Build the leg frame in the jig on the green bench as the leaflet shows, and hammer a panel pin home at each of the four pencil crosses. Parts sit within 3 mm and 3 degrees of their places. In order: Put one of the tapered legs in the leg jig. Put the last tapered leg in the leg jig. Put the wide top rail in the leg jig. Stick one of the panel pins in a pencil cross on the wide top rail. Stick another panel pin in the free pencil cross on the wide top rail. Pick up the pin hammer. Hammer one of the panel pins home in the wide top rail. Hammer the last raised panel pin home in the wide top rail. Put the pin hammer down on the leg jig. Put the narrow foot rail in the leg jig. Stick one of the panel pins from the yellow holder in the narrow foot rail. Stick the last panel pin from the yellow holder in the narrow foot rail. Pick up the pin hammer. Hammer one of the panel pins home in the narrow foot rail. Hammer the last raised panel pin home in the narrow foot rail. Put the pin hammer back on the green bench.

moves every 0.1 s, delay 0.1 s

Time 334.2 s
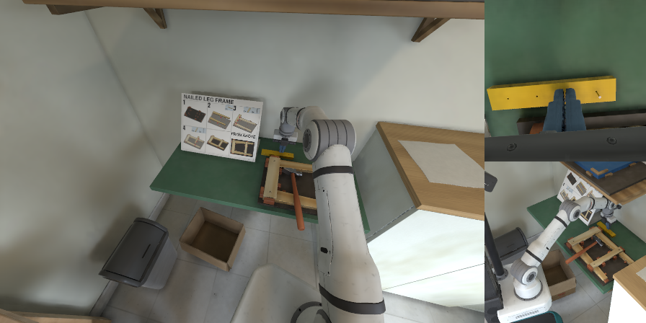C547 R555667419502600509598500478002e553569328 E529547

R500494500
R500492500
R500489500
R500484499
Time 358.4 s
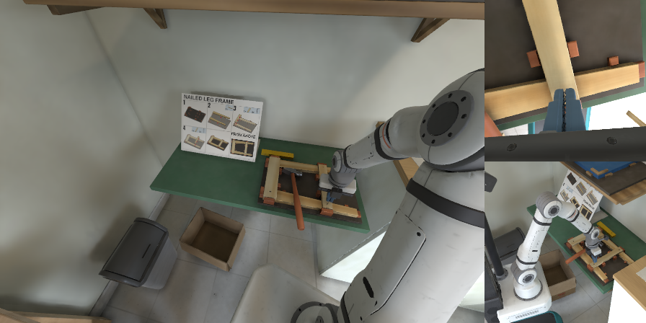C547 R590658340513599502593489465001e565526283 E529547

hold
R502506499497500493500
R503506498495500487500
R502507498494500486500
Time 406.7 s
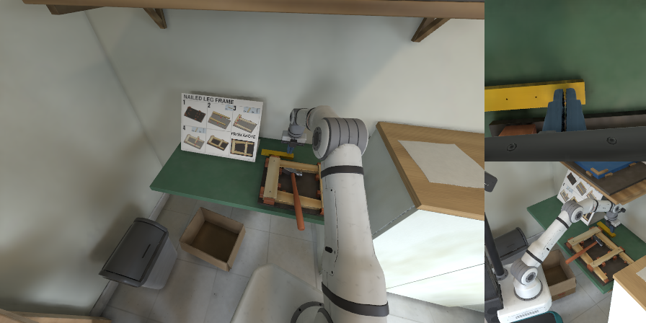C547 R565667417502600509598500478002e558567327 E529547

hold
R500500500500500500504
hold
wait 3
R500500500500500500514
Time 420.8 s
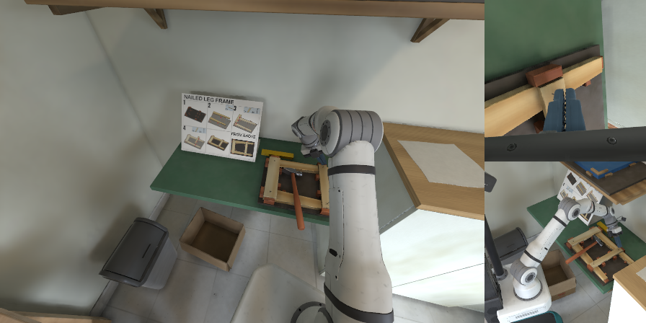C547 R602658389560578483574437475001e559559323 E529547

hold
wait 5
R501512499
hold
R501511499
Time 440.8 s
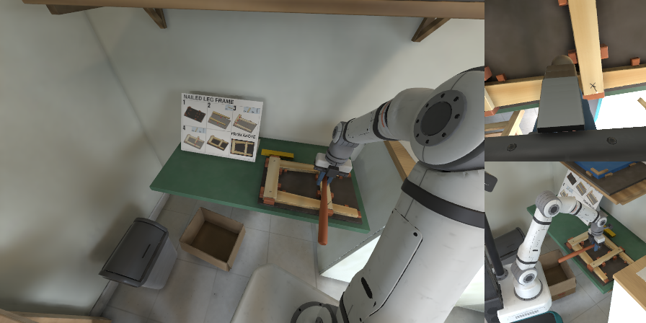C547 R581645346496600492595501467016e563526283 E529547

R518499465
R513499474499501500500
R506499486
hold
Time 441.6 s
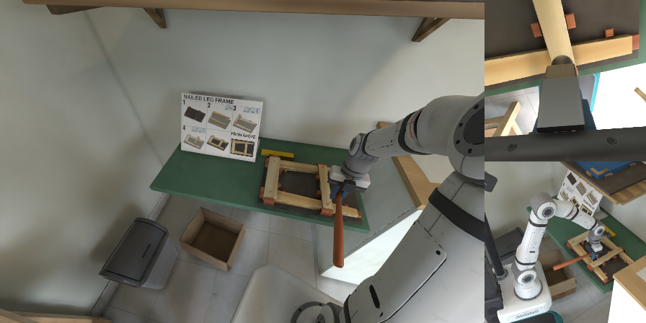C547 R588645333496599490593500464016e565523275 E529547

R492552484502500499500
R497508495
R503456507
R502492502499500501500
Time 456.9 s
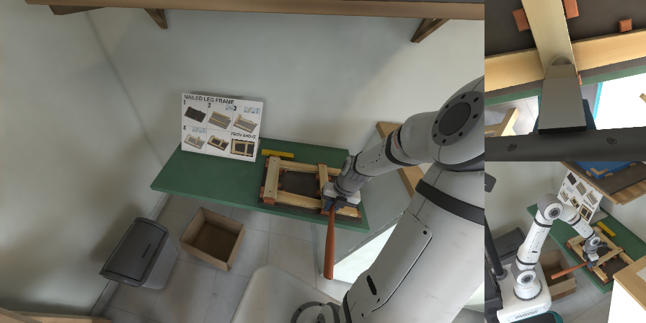C547 R587661330496600493593501464016e569527283 E529547

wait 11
R498521494
hold
hold
hold
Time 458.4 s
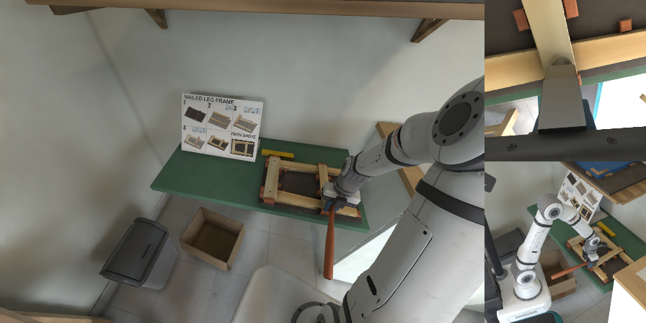C547 R587661330497600493593501464016e569527283 E529547

hold
hold
hold
R498521494
hold
hold
R498522494
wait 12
R498515496493500502500
R499507499495500501500
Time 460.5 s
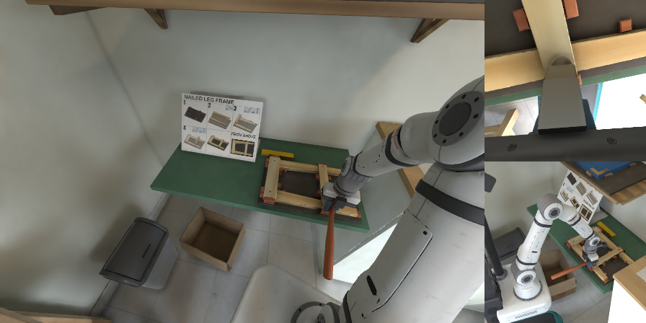C547 R587661330497600494593501464016e569527283 E529547

R500499502497500501500
R500491504499500500500
R500480504
R501470504
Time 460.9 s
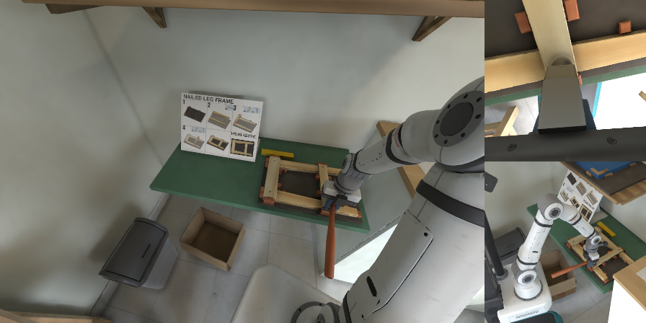C547 R586658330497600492593500464016e567525279 E529547

R503467513501499500500
R506468527
R509478539500499500500
R511488546500499500500
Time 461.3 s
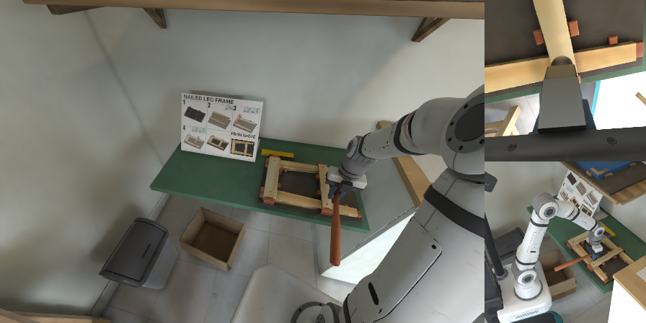C547 R589646340497600492594500465016e566524278 E529547

R511497549500498500500
R511500550
R511501550501498500500
R511500551
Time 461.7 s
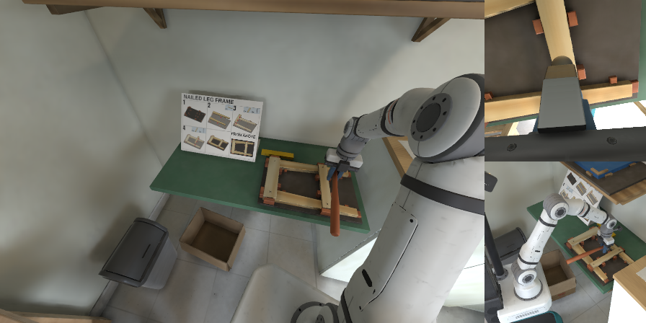C547 R593645360497600491594500467016e570533292 E529547

R510500551501499500500
R509501548501499499500
R508500539
R506499529501499500500
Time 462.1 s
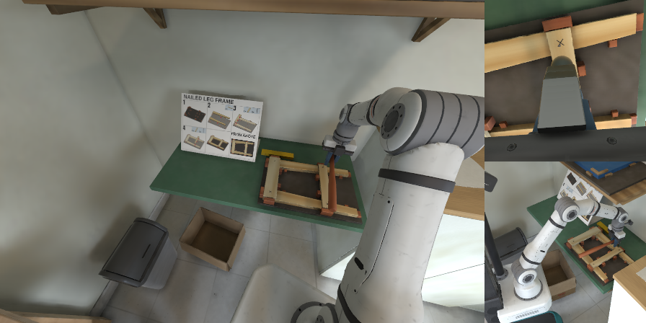C547 R597646377497600491595500469016e572541302 E529547

R504498515
R501499505
hold
hold
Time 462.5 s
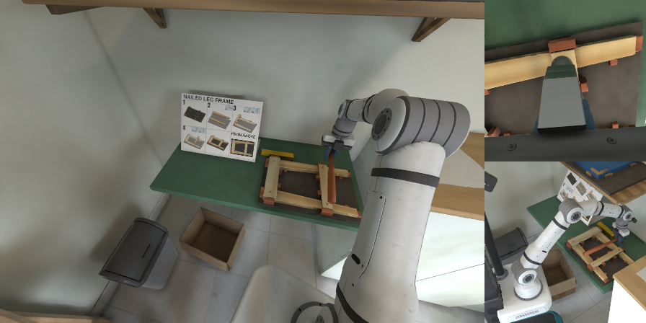C547 R598646383497600492595501469016e574546307 E529547

hold
R497534489
R495556482
R500514494500500500500
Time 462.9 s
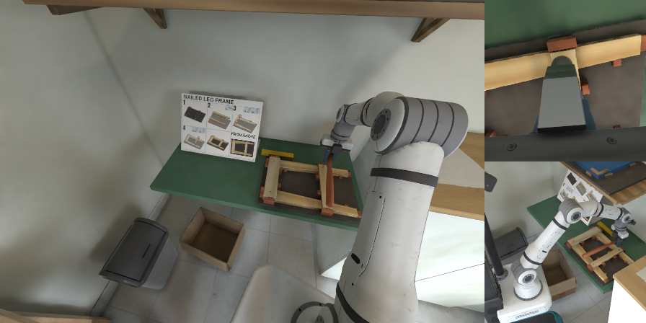C547 R597654381497600492595500469016e574546308 E529547

R505459509
R502493505
R495541489
R499499501
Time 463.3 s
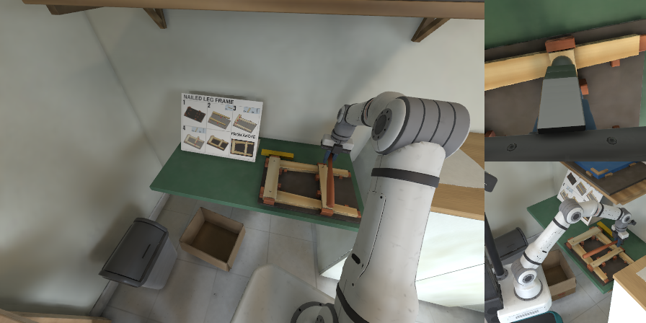C547 R597657380497600493595500469016e575548309 E529547

R507427522
R505481508
R497566480
R498532490
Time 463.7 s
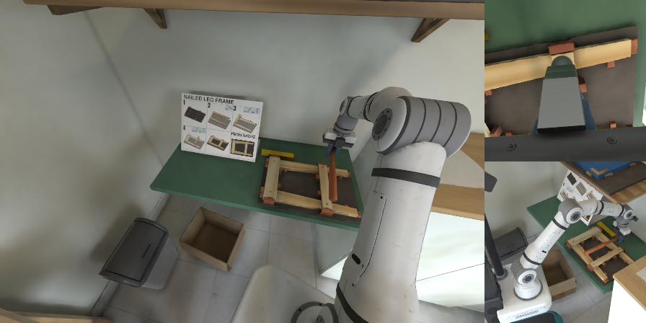C547 R598656381497600492595500469016e575548310 E529547

R505424522
R502435519
R493524492
R491574479
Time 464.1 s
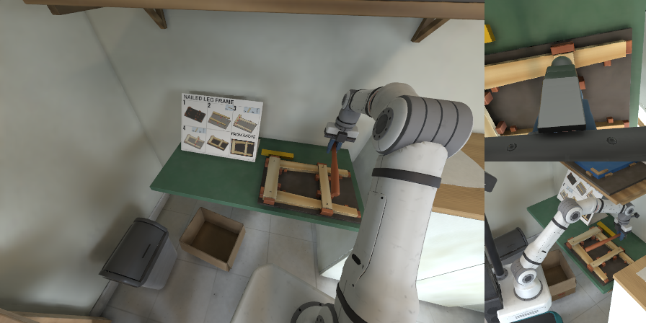C547 R598645384497600493595500469016e574546308 E529547

R495552486
R499516494
R500505496
hold
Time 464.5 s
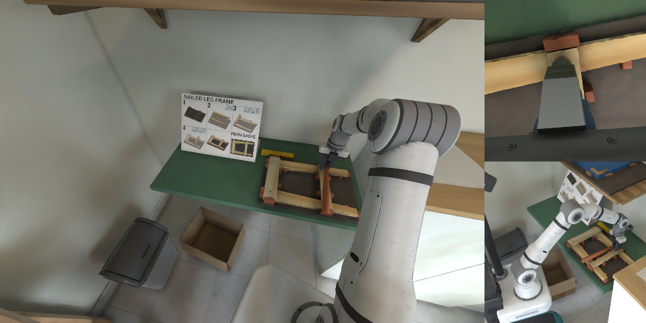C547 R597659381498600494595500469016e574548310 E529547

hold
R506454513
R510421523
R502481506
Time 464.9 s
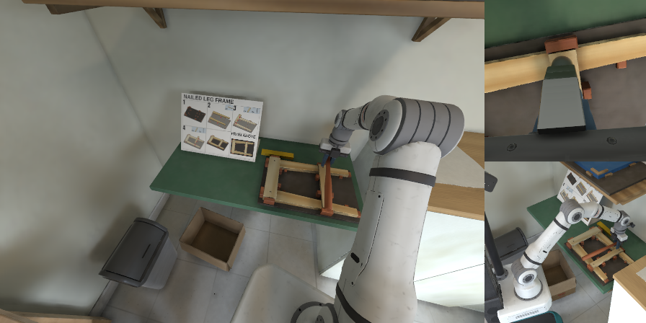C547 R599643385497600493595501469016e574546307 E529547

R490576478
R493543489
R504431520
R504436517
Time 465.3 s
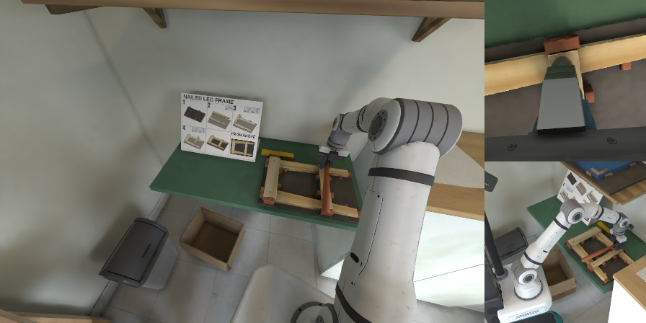C547 R597653382498600493595500469017e574548309 E529547

R497519492
R494570479
R497550486
R500517495
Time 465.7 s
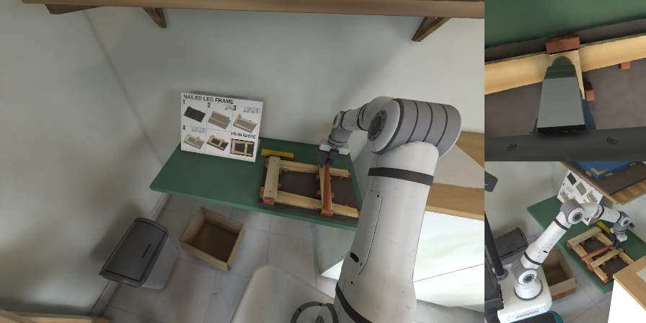C547 R597658380497600492595500469016e574548309 E529547

R500505497
R501504498
hold
hold
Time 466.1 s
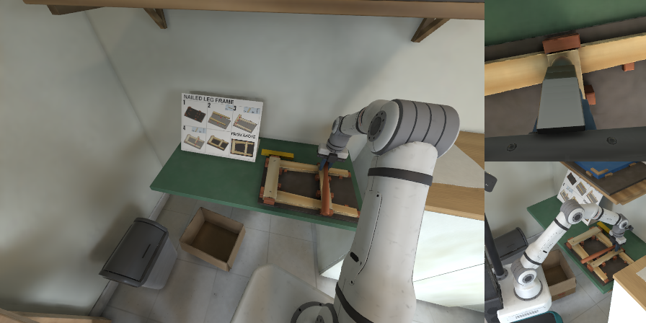C547 R597660380497600494595501470016e575548310 E529547

R506450513
R510414522
R504476504
R494575476
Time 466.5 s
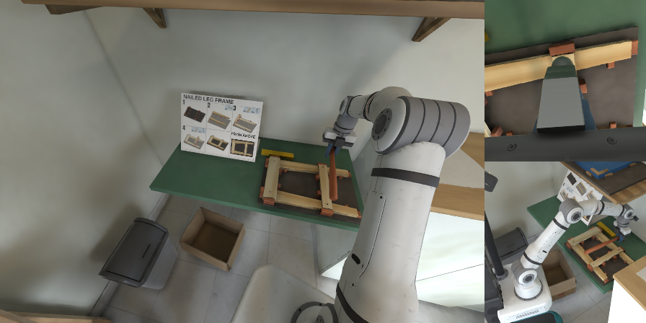C547 R599639386497600493595501469016e574546308 E529547

R497542488
R506431518
R503442513
R495531491
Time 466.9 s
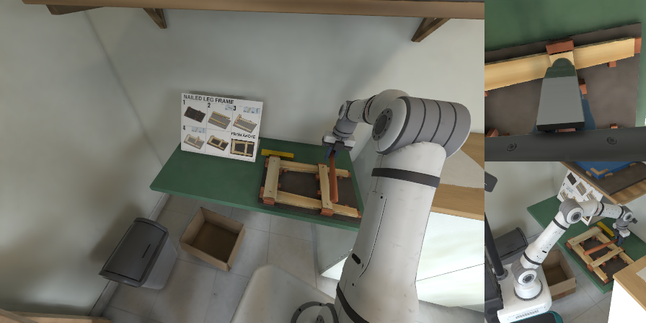C547 R600640385497600493595500469016e574545307 E529547

R492576481
R496548489
R498513496
R499508497
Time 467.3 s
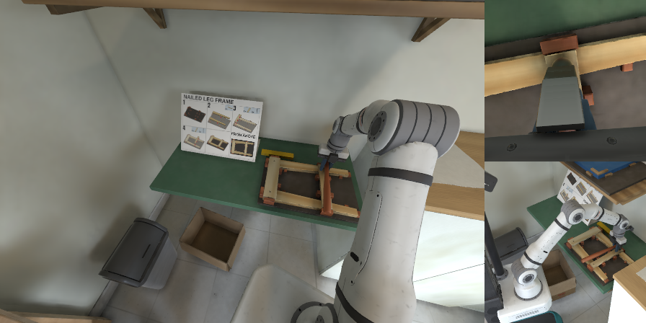C547 R598660381498600495595500469016e575549311 E529547

hold
hold
R499510497496500501500
R499513496494500502500
R499518495493500502500
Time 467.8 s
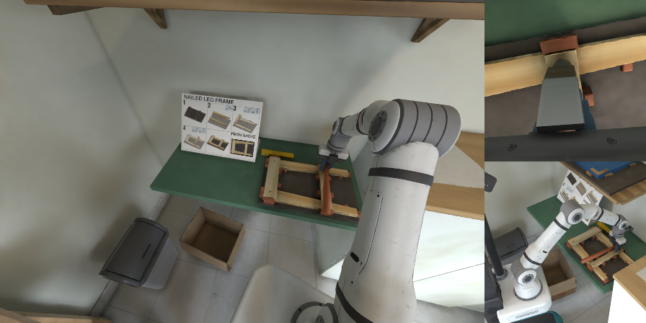C547 R598661381498600495595500469016e575548310 E529547

R498522494492500503500
R498523494
hold
hold
hold
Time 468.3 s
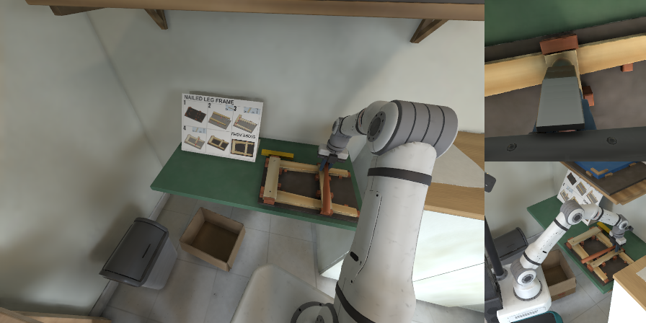C547 R598661381498600495595500469016e575549312 E529547

hold
R498524494491500503500
R498525494
R498526493491500503500
R498526493491500503500
hold
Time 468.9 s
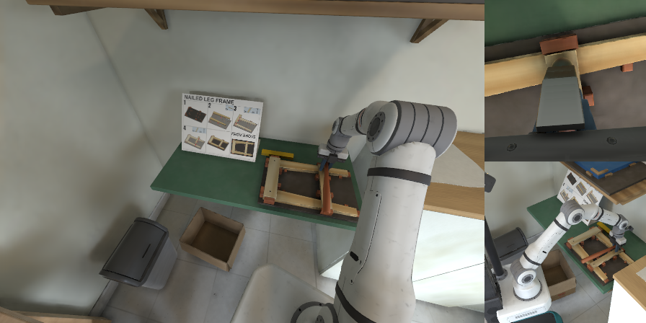C547 R598661382498600494595500469016e575549312 E529547

R498527493
hold
hold
hold
hold
R498527492
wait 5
R499527492
hold
hold
R499526492
hold
hold
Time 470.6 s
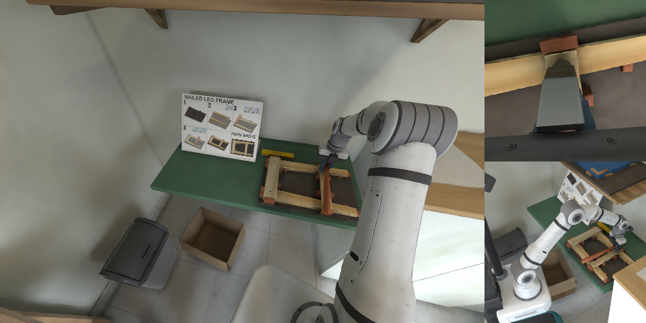C547 R598661381498600495595501470016e576549312 E529547

hold
hold
hold
R499527492
hold
hold
hold
R498527493
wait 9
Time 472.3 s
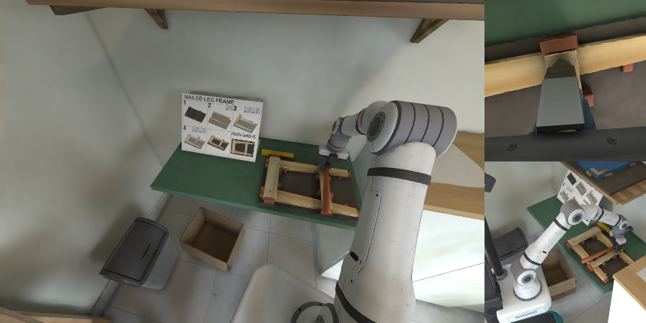C547 R598661381498600494595500469016e576549312 E529547

hold
hold
hold
hold
hold
hold
R498528492
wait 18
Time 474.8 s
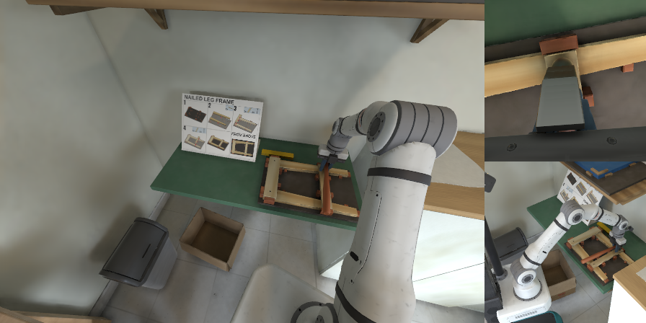C547 R598661381498600495595500469016e576549312 E529547

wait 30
R498527493
hold
hold
hold
hold
R498528493
hold
hold
hold
R499528493
hold
hold
hold
hold
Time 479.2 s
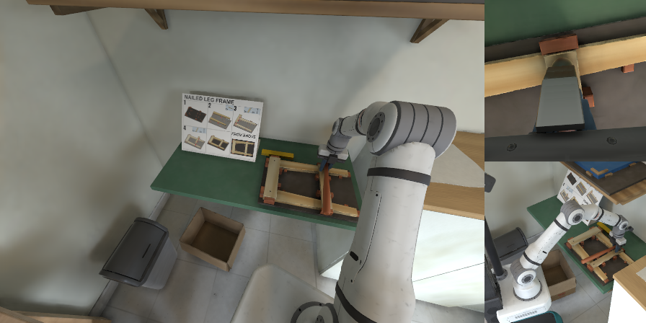C547 R598661382498600494595501470016e576550312 E529547

hold
hold
hold
hold
hold
hold
hold
hold
hold
R498528493
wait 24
R498528493
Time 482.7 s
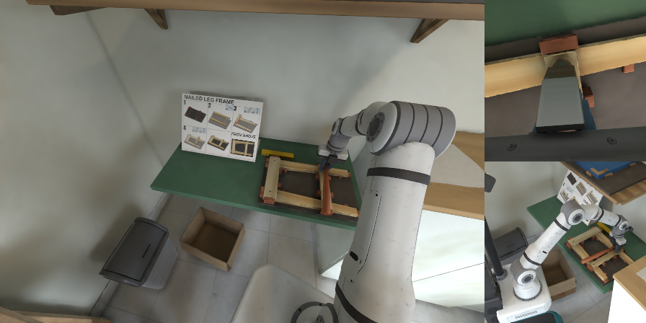C547 R598662382498600494595500469016e576550312 E529547

hold
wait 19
R498519495493500502500
R499510497494500502500
R500501499496500501500
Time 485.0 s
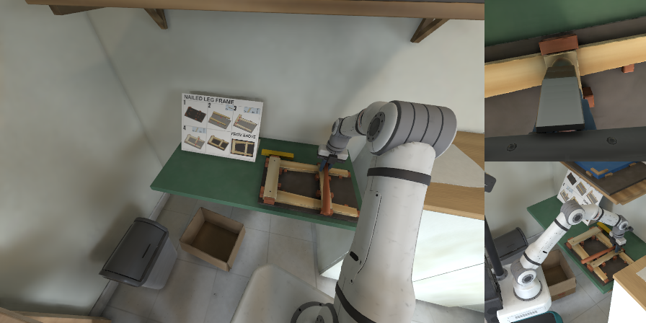C547 R598661381498600494595500469016e575549311 E529547

R499492499499500501500
R493486497
R485482495502499499500
R472488491503498499500
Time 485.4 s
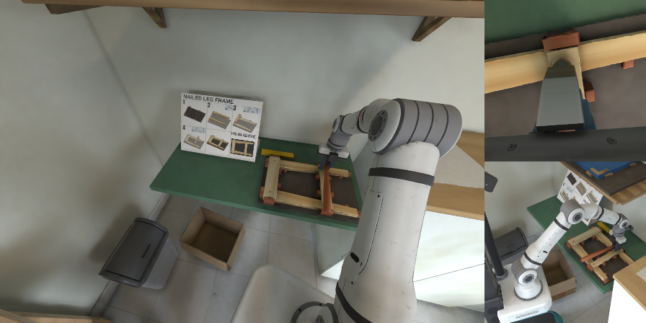C547 R595657379497600493595500470016e573546308 E529547

R463493488504496499500
R459497485504496499500
R459500485505496499500
R463509487504496499500
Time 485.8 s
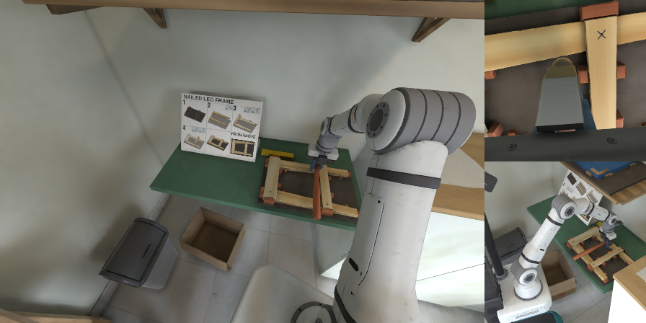C547 R581656374499600498597500474016e567540303 E529547

R469519489503496499500
R481527494
R491528497
R498522499
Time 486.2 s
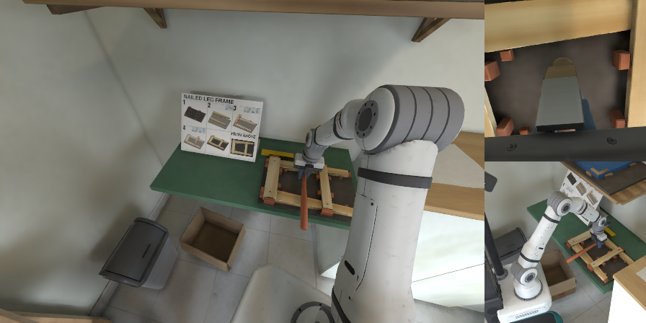C547 R570666371501600502598500478016e561540304 E529547

R499514499
R500505500501500500500
hold
hold
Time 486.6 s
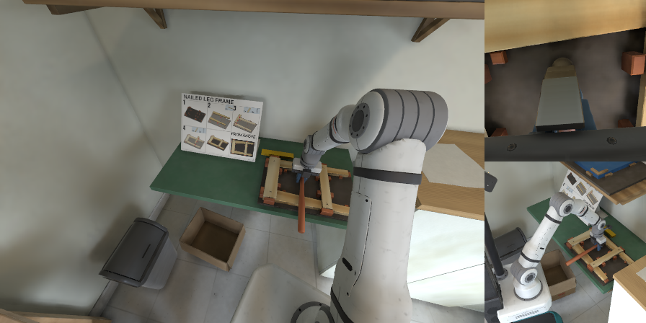C547 R570670371500600503598500478016e561541306 E529547

R500502500500500500515
hold
hold
hold
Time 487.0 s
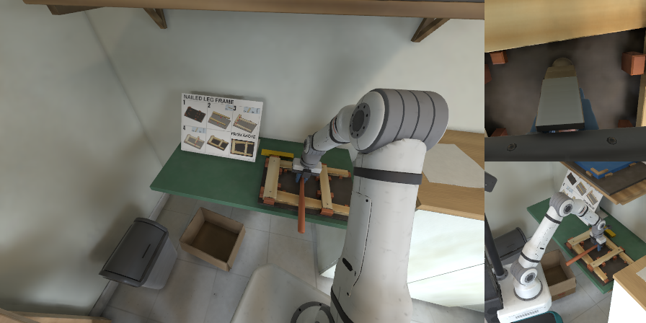C547 R570670371500600503598500478029e561541306 E529547

hold
hold
R500501499499500499500
R502498497496501493500
R503494496494502486500
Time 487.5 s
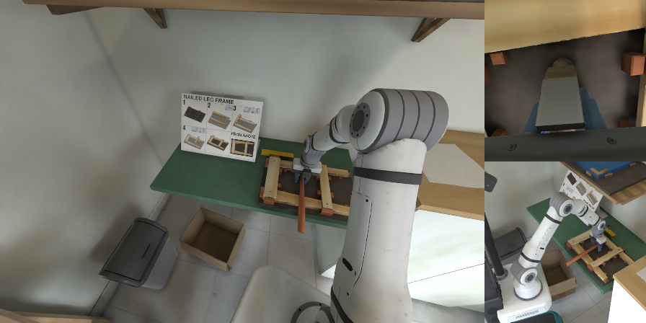C547 R570670371501600503598500478031e561541306 E529547

R503492497495502481500
R503492498497502479500
R503494499498501479500
R502495499498501479500
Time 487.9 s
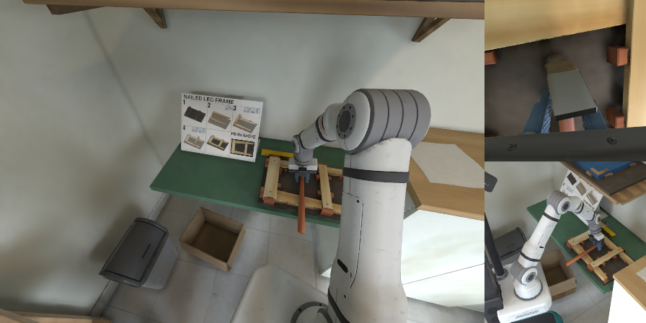C547 R572666370528596496593472476031e552542307 E529547

R502496499497501479500
R502496499497501479500
R502497500498501480500
R502498500498501480500
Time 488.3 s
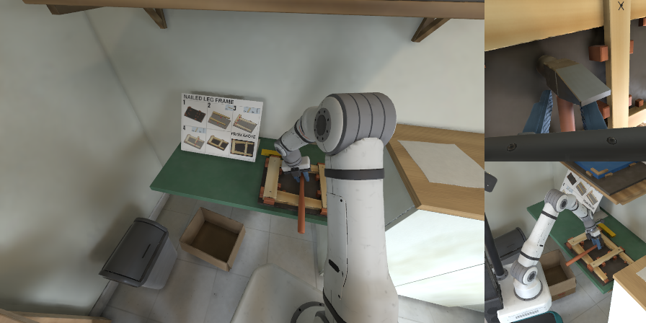C547 R573665369551586493583449477031e547545310 E529547

R502498499497501479500
R501498499497501480500
R500499499498500487500
hold
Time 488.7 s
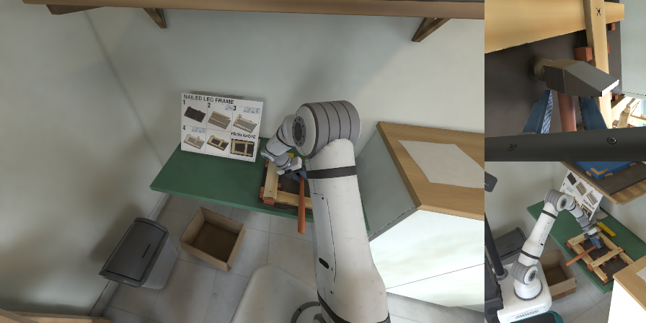C547 R574664369575565489562425478031e539553316 E529547

hold
R501500500500500500469
hold
hold
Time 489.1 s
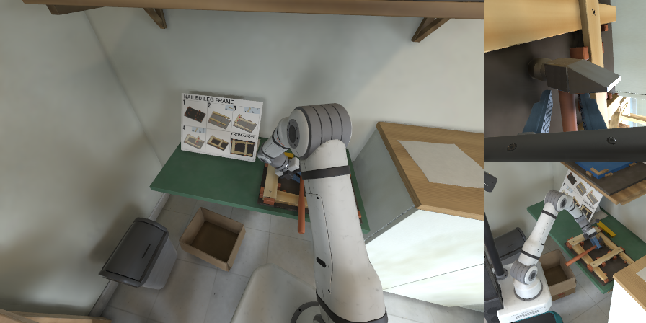C547 R574664369576564489561424479029e538554317 E529547

hold
hold
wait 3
R499499500502500508500
R498497500503499516500
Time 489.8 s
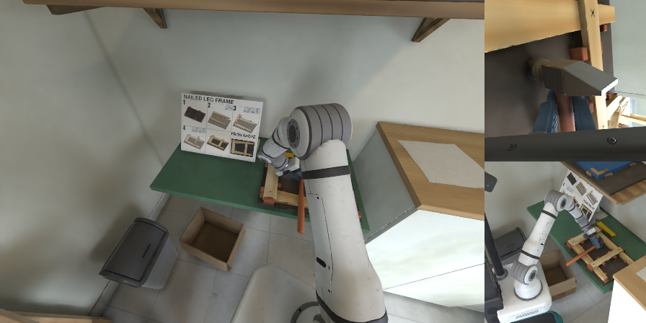C547 R575663369576564489561424479016e539552316 E529547

R498495500503499520500
R498493500503499520500
R498494501504499520500
R498493501504499520500
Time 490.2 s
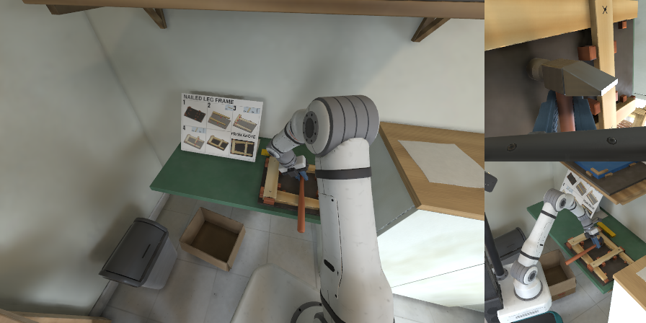C547 R573662369555583493580445477016e546544308 E529547

R497494502504499520500
R497495504503499520500
R496497506503499520500
R496497508503500520500
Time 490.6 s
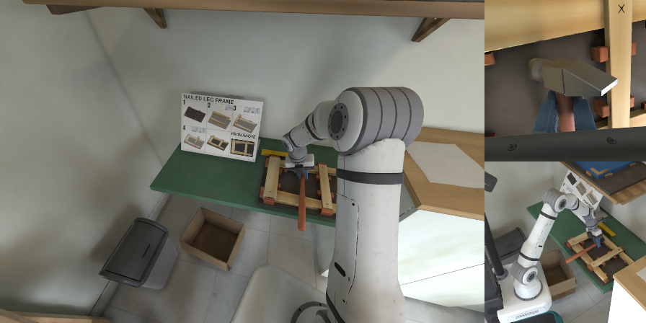C547 R572661370533594497591467476016e552540304 E529547

R496497510504500520500
R496498512504499520500
R496499514504499520500
R496501514503499520500
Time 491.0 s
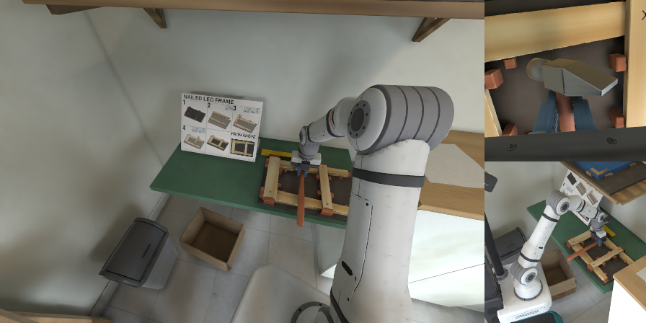C547 R570661374506600502597495476016e559539303 E529547

R497502514503499520500
R497503512504499520500
R497504512504499520500
R496505511503499520500
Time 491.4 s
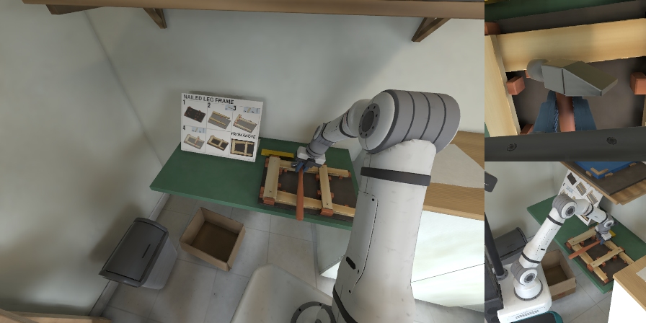C547 R568662380478597507595523478016e566543306 E529547

R496505511503499520500
R496505509504499520500
R497508505504499520500
R497510503503499519500
